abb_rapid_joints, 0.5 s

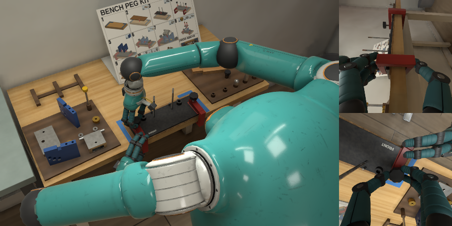R joints 92 10 -71 68 75 -88 -41, 458 114 62, 1 -1 -100, -44 90 -1, 23, tips 0 -20 145, 12 19 146, -12 22 146. L joints 50 60 -98 96 -117 -52 168, 399 123 -8, 53 -85 0, 0 0 -100, 70, tips 0 45 146, 12 -43 146, -12 -43 146. Torso joints 461. Base. Camera -203 425 934, 54 -37 -75, -53 -85 3
T_ROB_R: MoveAbsJ [91.7,9.7,-70.9,67.7,75.0,-88.4,-40.6], vmax, fine, tool0;
T_ROB_R: g_MoveTo 23.0;
T_ROB_R: Set_thumb [0.0,-19.6,144.6];
T_ROB_R: Set_index [11.5,19.5,146.3];
T_ROB_R: Set_middle [-11.5,21.7,146.3];
T_ROB_L: MoveAbsJ [50.1,60.4,-98.3,96.0,-116.9,-51.9,168.4], vmax, fine, tool0;
T_ROB_L: g_MoveTo 70.5;
T_ROB_L: Set_thumb [0.0,44.6,145.6];
T_ROB_L: Set_index [11.5,-43.0,145.6];
T_ROB_L: Set_middle [-11.5,-43.0,146.2];
Set_torso [461.0];
Set_base [0.0,0.0,0.0];

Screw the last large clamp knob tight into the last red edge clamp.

T_ROB_R: MoveAbsJ [89.2,8.8,-66.8,68.2,70.9,-91.5,20.2], vmax, fine, tool0;
T_ROB_R: g_MoveTo 8.6;
T_ROB_R: Set_thumb [0.0,8.9,129.7];
T_ROB_R: Set_index [11.5,-3.3,136.5];
T_ROB_R: Set_middle [-11.5,-3.3,136.4];
T_ROB_L: MoveAbsJ [50.0,60.5,-98.4,96.1,-116.8,-51.7,168.3], vmax, fine, tool0;
T_ROB_L: g_MoveTo 55.5;
T_ROB_L: Set_thumb [0.0,19.8,141.5];
T_ROB_L: Set_index [11.5,-26.1,143.6];
T_ROB_L: Set_middle [-11.5,-26.1,144.1];
Set_base [0.0,0.1,0.0];
